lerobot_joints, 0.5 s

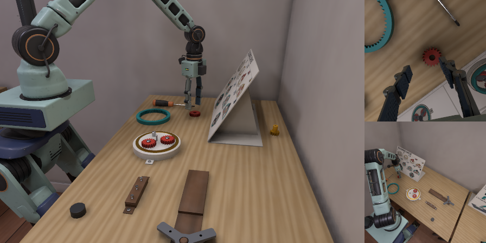R joints -50 47 -14 91 14 45 57, 445 353 67, -1 0 -100, 45 89 -1, 62. Torso joints 355. Base. Camera 600 -701 466, -17 89 -42, 98 19 -1
{"j1.pos": -50.0, "j2.pos": 46.5, "j3.pos": -13.9, "j4.pos": 90.8, "j5.pos": 14.4, "j6.pos": 45.0, "j7.pos": 57.0, "grip.pos": 45, "t1.pos": 355.0, "forward.pos": 0.0, "left.pos": 0.0, "turn_left.pos": 0.0}

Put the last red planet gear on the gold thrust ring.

{"j1.pos": -50.2, "j2.pos": 50.1, "j3.pos": -13.1, "j4.pos": 87.7, "j5.pos": 15.0, "j6.pos": 44.0, "j7.pos": 57.6, "grip.pos": 45, "t1.pos": 355.0, "forward.pos": 0.0, "left.pos": 0.0, "turn_left.pos": 0.0}
